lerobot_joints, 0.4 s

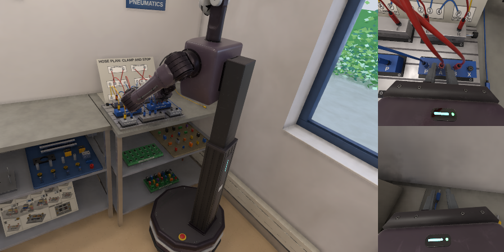R joints 26 43 -32 67 -11 -22 -123, 700 -419 889, 81 -10 -57, -12 -99 0, 25. L joints 43 14 -78 101 -42 -72 105, 437 -106 915, 57 -21 -80, -35 -94 -1, 22. Torso joints 813. Base. Camera -481 1031 1612, 43 -75 -51, -82 -56 14
{"right_j1.pos": 25.5, "right_j2.pos": 42.6, "right_j3.pos": -31.7, "right_j4.pos": 66.6, "right_j5.pos": -11.0, "right_j6.pos": -22.2, "right_j7.pos": -123.0, "right_grip.pos": 23, "left_j1.pos": 42.6, "left_j2.pos": 14.3, "left_j3.pos": -78.0, "left_j4.pos": 101.0, "left_j5.pos": -42.4, "left_j6.pos": -72.0, "left_j7.pos": 104.5, "left_grip.pos": 20, "t1.pos": 812.7, "forward.pos": 0.0, "left.pos": 0.0, "turn_left.pos": 0.0}

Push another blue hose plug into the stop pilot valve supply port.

{"right_j1.pos": 25.4, "right_j2.pos": 42.7, "right_j3.pos": -31.7, "right_j4.pos": 66.8, "right_j5.pos": -10.9, "right_j6.pos": -22.2, "right_j7.pos": -122.9, "right_grip.pos": 23, "left_j1.pos": 41.4, "left_j2.pos": 14.3, "left_j3.pos": -76.4, "left_j4.pos": 102.4, "left_j5.pos": -43.9, "left_j6.pos": -73.5, "left_j7.pos": 104.5, "left_grip.pos": 25, "t1.pos": 812.7, "forward.pos": 0.1, "left.pos": 0.0, "turn_left.pos": 0.0}
